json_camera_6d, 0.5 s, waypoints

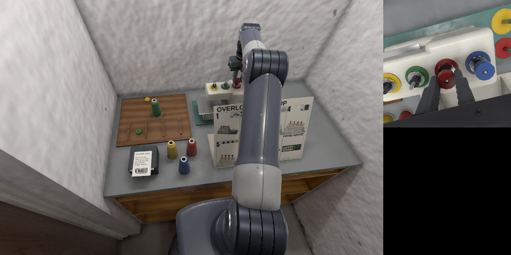R 222 -228 899, 0 59 81, 99 -13 9, 25. Base. Head -7 54. Camera 818, 0 -59 -81
{"arm": {"position": [0.222, -0.228, 0.899], "rotation": [-0.164, -0.797, 0.582, 0.986, -0.134, 0.095], "gripper": 0.025}, "base": [0.000, 0.000, 0.000], "head": [-0.127, 0.942]}

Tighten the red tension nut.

{"arm": {"position": [0.220, -0.228, 0.900], "rotation": [-0.307, -0.772, 0.556, 0.952, -0.249, 0.180], "gripper": 0.037}, "base": [0.000, 0.000, 0.000], "head": [-0.126, 0.941]}
